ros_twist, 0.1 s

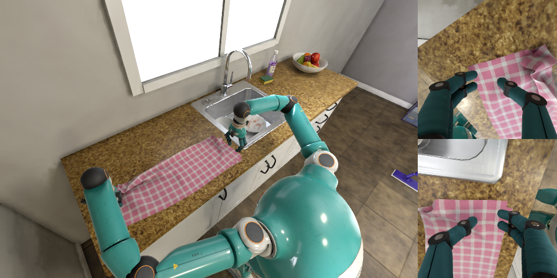R 442 -69 974, -2 0 -100, -99 -17 1, 35, tips 0 -26 146, 12 26 147, -12 26 147. L 479 523 975, -1 1 -100, 85 -52 -1, 34, tips 0 26 145, 12 -25 147, -12 -25 147. Camera 60 463 1722, 49 -45 -74, -64 -77 5

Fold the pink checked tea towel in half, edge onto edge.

right_twist: {linear: {x: -0.035, y: -0.012, z: -0.003}, angular: {x: 0.04, y: 0.01, z: 0.59}}
right_gripper: {position: 0.035}
right_thumb: {thumb_x: 0.000, thumb_y: 0.000, thumb_z: 0.000}
right_index: {index_x: 0.000, index_y: 0.000, index_z: 0.000}
right_middle: {middle_x: 0.000, middle_y: 0.000, middle_z: 0.000}
left_twist: {linear: {x: -0.030, y: 0.009, z: -0.001}, angular: {x: 0.00, y: 0.04, z: 0.21}}
left_gripper: {position: 0.034}
left_thumb: {thumb_x: 0.000, thumb_y: 0.000, thumb_z: 0.000}
left_index: {index_x: 0.000, index_y: 0.000, index_z: 0.000}
left_middle: {middle_x: 0.000, middle_y: 0.000, middle_z: 0.000}
